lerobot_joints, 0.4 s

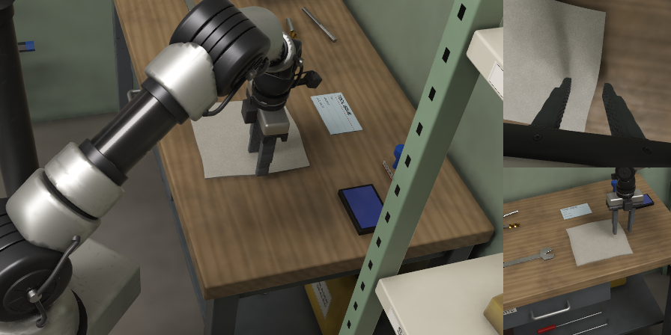R joints -65 53 26 85 -25 45 56, 87 581 856, -5 5 -100, 67 -74 -7, 50. Torso joints 215. Camera 458 -349 1868, -26 64 -72, 88 47 9
{"j1.pos": -65.4, "j2.pos": 53.1, "j3.pos": 25.5, "j4.pos": 84.6, "j5.pos": -24.5, "j6.pos": 45.4, "j7.pos": 56.0, "grip.pos": 39, "t1.pos": 214.7}

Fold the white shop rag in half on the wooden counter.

{"j1.pos": -65.8, "j2.pos": 54.3, "j3.pos": 25.0, "j4.pos": 84.6, "j5.pos": -25.0, "j6.pos": 43.7, "j7.pos": 56.4, "grip.pos": 39, "t1.pos": 214.7}
